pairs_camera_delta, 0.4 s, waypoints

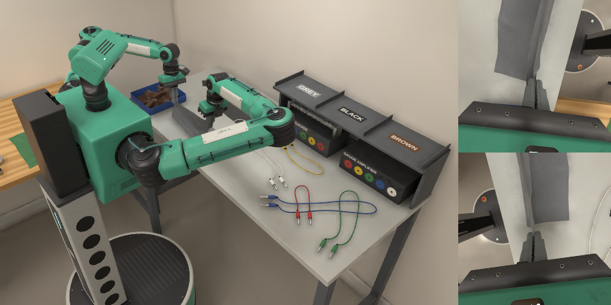R -81 -113 1603, -20 69 69, 78 -32 54, 2. L -240 -232 1751, 5 88 47, -77 33 -55, 2. Base. Camera 1891, 0 -77 -64

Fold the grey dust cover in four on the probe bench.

R: position x=+22 y=+5 z=+29 rotation rx=-6.9 ry=-2.6 rz=+2.9 grip=-2 | L: position x=+21 y=+2 z=+29 rotation rx=-2.8 ry=-4.8 rz=+6.1 grip=-1 | base forward=+0 left=+0 turn_left=+0.0
